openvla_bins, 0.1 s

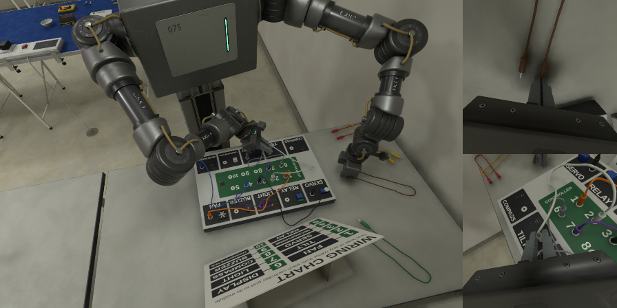R 146 -21 930, 73 46 50, -14 82 -56, 11. L 428 75 909, 7 56 82, -36 78 -50, 2. Base. Camera 831, -6 -57 -82

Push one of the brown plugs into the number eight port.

128 130 130 128 128 128 0 128 128 128 128 128 128 0 128 128 128
